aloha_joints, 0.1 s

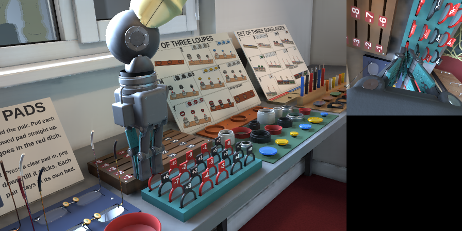R joints 148 -5 39 113 -25 -42 -29, 572 115 43, 0 0 -100, -99 10 0, 3. Torso joints 405. Camera 198 463 294, 63 -72 -30, -77 -64 -8
[2.591, -0.080, 0.679, 1.979, -0.430, -0.726, -0.504, 0.02, 0.405]

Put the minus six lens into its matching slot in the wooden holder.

[2.608, -0.060, 0.687, 1.970, -0.423, -0.760, -0.515, 0.00, 0.405]
